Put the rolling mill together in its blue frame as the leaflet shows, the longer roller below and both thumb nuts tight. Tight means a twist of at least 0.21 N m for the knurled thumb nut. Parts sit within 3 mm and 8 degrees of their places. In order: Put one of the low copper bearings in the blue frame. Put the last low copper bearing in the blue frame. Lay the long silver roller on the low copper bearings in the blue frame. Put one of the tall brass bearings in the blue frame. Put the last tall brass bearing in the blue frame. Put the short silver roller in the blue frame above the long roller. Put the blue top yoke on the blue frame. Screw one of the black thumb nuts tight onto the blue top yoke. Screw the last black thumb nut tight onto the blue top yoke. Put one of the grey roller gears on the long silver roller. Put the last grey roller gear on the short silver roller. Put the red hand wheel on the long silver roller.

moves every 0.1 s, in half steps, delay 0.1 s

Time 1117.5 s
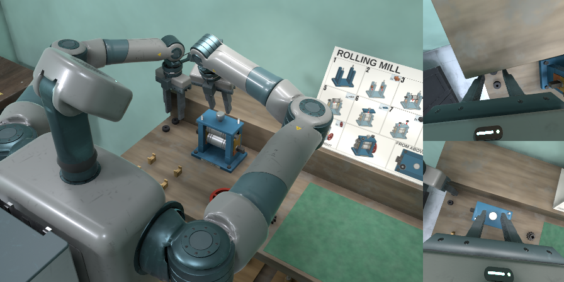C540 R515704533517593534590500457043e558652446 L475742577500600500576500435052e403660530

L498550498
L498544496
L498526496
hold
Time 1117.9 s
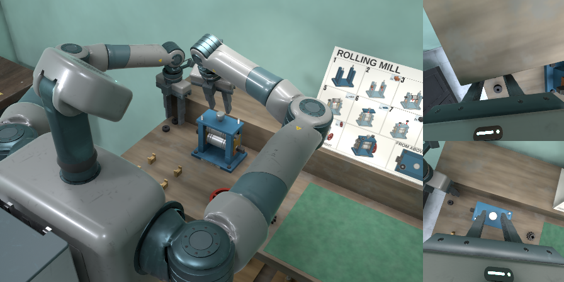C540 R515704533517593534590500457043e558652446 L475748578500600500576500435052e404663530

hold
hold
L500480498
L500462498
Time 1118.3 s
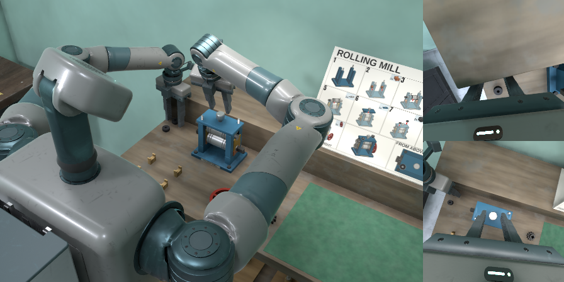C540 R515703533517593534590500457043e558652446 L474751577500600500576500435052e404664530

L502448498
L502452496
L502466496
hold
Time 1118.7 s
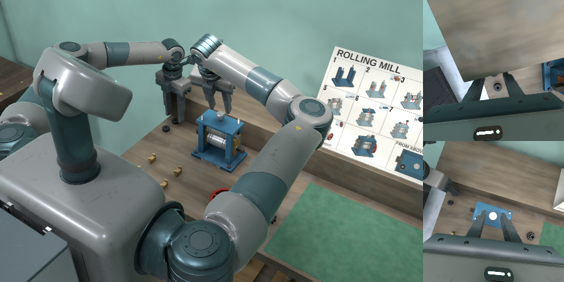C540 R515703533517593534590500457043e558652446 L475744578500600500576500435052e403661530

hold
hold
L498520494
L498542494500502502500
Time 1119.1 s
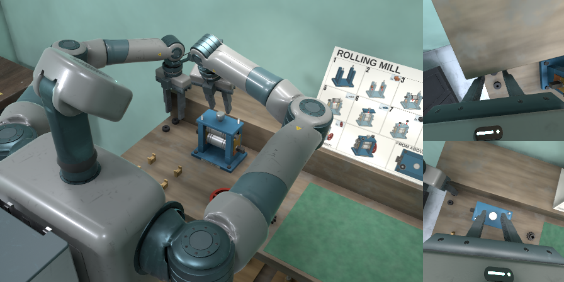C540 R515703533517593534590500457043e558652446 L475742578500600500576500435052e403660530

L498552494
L500544496
L500526498
hold
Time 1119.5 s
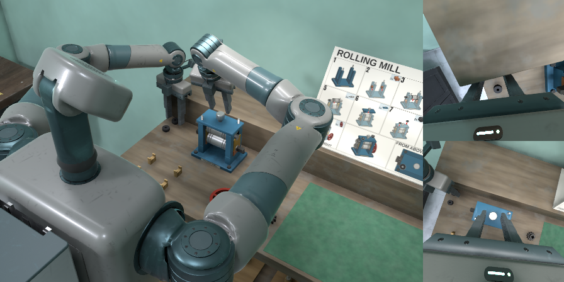C540 R515704533517593534590500457043e558652446 L475749577499600500575500434052e405664530

hold
L500500496
hold
hold
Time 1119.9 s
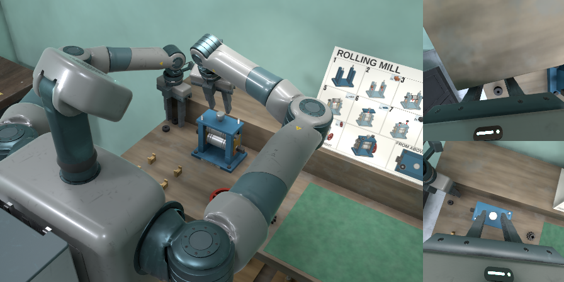C540 R515703533517593534590500457043e558652446 L475751578499600500575500434052e405665530

L500478496
L500458496
L500444496
L500450494500498498500
